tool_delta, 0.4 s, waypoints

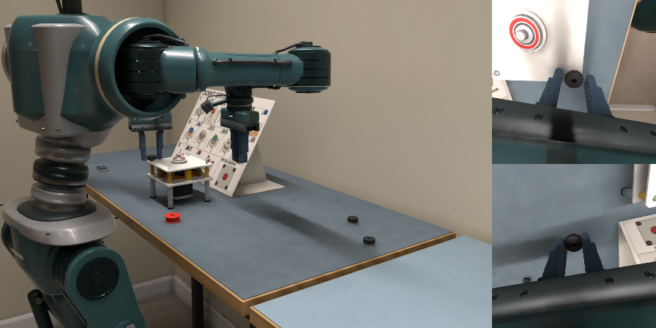R -16 308 1313, 0 100 0, -55 0 84, 23. L -261 332 1435, 0 100 0, -92 0 -38, 33. Base. Camera 455, 0 24 97, 100 0 0

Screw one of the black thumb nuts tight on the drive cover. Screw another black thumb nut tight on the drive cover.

R500500500500500500489 L500500500500500500494 B500500500
